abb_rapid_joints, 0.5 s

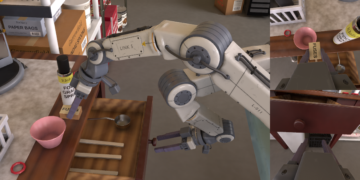R joints -23 90 137 25 -106 20, 627 -145 615, 89 -6 -44, -7 -100 0, 50. L joints -24 51 64 -16 41 33, 898 -42 848, 45 0 -89, -1 -100 0, 39. Torso joints 580. Camera 608 671 1502, 10 -78 -61, -99 -12 -1
T_ROB_R: MoveAbsJ [-22.9,89.5,137.4,25.1,-106.5,20.3], vmax, fine, tool0;
T_ROB_R: g_MoveTo 50.4;
T_ROB_L: MoveAbsJ [-24.0,51.2,64.1,-15.8,41.1,33.4], vmax, fine, tool0;
T_ROB_L: g_MoveTo 38.8;
Set_torso [580.0];

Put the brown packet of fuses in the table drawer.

T_ROB_R: MoveAbsJ [16.8,80.7,142.5,-4.9,-88.5,-5.3], vmax, fine, tool0;
T_ROB_L: MoveAbsJ [-35.5,53.6,74.3,-27.6,33.4,56.3], vmax, fine, tool0;
T_ROB_L: g_MoveTo 28.9;
